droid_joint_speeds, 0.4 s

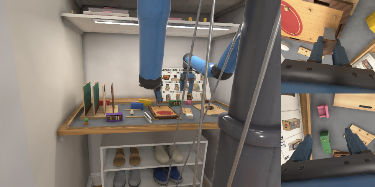R joints -6 29 78 0 -108 -100, 601 -164 123, -1 0 -100, -96 -28 1, 76. L joints -11 19 84 19 -103 -74, 528 52 79, -7 -31 -95, 100 0 -7, 25. Torso joints 800. Base. Camera -384 322 328, 96 -15 -22, -15 -99 2

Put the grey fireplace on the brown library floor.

[0.00, 0.00, -0.01, 0.00, 0.01, 0.00, 0.19, -0.03, 0.03, -0.12, -0.01, 0.10, -0.02, 0.78, 0.000, 0.000, 0.000, 0.000]
